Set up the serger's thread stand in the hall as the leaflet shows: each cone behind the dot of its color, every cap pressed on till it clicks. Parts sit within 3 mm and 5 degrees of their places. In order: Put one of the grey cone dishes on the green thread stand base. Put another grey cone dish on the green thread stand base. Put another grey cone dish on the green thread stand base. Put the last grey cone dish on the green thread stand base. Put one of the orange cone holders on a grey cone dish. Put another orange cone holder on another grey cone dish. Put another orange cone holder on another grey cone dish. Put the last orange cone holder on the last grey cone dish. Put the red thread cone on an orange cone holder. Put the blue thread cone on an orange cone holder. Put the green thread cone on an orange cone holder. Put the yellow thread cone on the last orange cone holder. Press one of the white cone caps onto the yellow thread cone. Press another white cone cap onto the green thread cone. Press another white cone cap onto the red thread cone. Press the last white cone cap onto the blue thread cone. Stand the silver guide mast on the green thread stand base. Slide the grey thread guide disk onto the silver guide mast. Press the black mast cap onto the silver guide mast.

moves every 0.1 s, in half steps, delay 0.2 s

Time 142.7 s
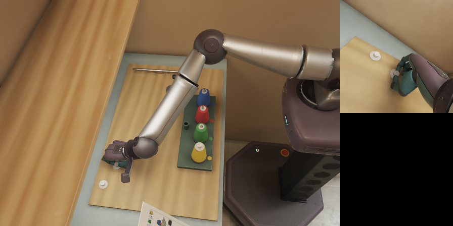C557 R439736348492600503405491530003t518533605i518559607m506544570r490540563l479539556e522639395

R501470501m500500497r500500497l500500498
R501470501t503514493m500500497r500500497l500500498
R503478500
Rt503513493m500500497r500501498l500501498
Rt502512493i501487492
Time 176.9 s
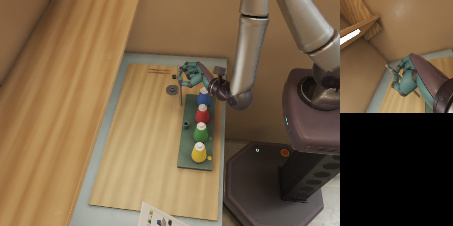C557 R496680398406531513513500599001t517534606i519556607m507545562r490543556l478542551e547592407

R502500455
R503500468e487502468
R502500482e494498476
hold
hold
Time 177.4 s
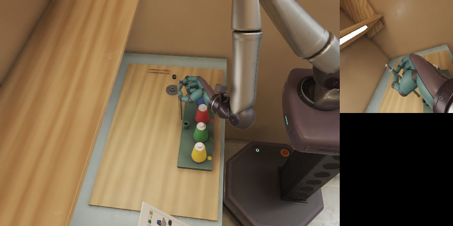C557 R496680387406531513514500599001t517534606i519556607m507545562r490543556l478542551e542594401

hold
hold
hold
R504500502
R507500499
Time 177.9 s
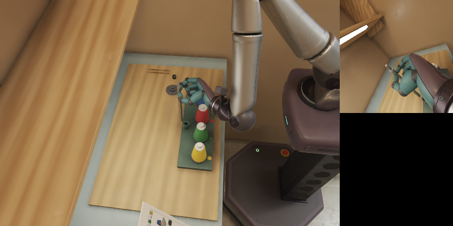C557 R496680387406531513514500599001t517534606i519556607m507545562r490543556l478542551e542594400

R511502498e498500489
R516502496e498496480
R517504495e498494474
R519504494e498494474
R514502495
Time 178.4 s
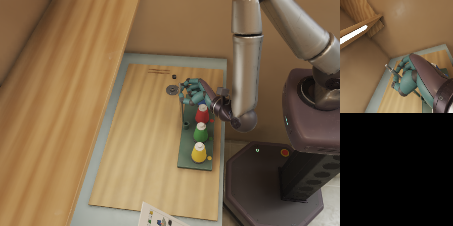C557 R498681387406531513514500599001t517534606i519556607m507545562r490543556l478542551e542594397

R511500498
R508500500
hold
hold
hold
